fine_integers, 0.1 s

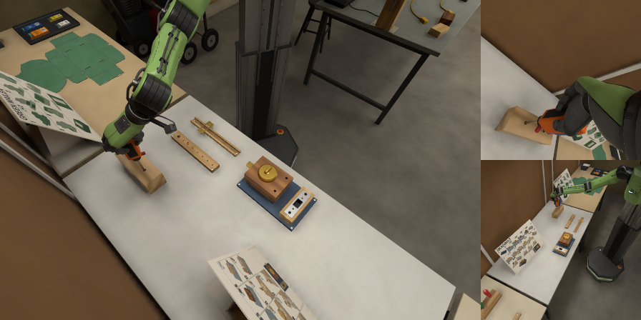R 426 -645 233, -36 -11 -93, 29 -96 0, 27, tips 14 26 123, 21 60 124, 3 76 125, -13 74 121. Base. Camera 923 -481 806, -51 18 -84, 32 95 1
42602,-64524,23288,30005,4387,-5765,2651,1391,2622,12348,2096,5966,12359,334,7580,12523,-1306,7353,12126,0,0,0

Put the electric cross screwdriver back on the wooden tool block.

42501,-64383,22265,29828,4746,-5827,1180,1391,5622,11248,2071,5920,12338,501,5485,11661,-1141,6581,11976,-5,-1,2
